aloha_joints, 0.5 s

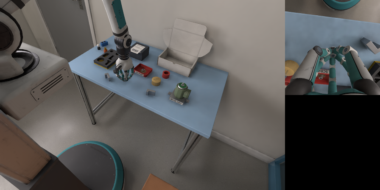R joints 11 55 108 0 16 -49, 519 -86 42, 1 0 -100, 78 62 0, 14, tips 0 -15 146, 16 -5 146, 9 13 147, -8 11 146, -13 -4 146. Torso joints 835. Base. Camera -86 -473 667, 62 27 -74, 44 -89 5
[0.185, 0.964, 1.893, -0.002, 0.274, -0.854, 0.09, 0.000, -0.015, 0.146, 0.016, -0.005, 0.146, 0.009, 0.013, 0.147, -0.008, 0.011, 0.146, -0.013, -0.004, 0.146, 0.835, 0.000, 0.000, 0.000]

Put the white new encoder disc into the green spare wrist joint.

[0.221, 0.694, 2.168, -0.018, 0.005, -1.066, 0.00, 0.000, -0.002, 0.139, -0.001, 0.000, 0.136, -0.003, -0.003, 0.135, 0.002, -0.004, 0.135, 0.004, 0.001, 0.135, 0.835, 0.000, 0.000, 0.000]
